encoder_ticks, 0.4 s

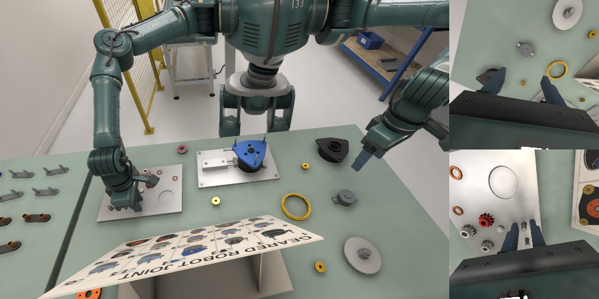R joints 88 44 -119 59 -74 63 -91, 556 -398 30, 1 0 -100, 98 21 1, 24. L joints 110 44 -116 95 -76 78 -103, 490 234 187, -1 1 -100, 50 -86 -1, 73. Torso joints 458. Base. Camera 825 -118 605, -65 -3 -76, -4 100 -1
3052,2549,692,2715,1204,2769,1012,24,3302,2548,726,3130,1180,2934,871,73,458,0,0,2048

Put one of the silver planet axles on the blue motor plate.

3052,2551,692,2717,1204,2768,1012,2,3302,2548,726,3130,1180,2934,871,73,458,0,0,2048
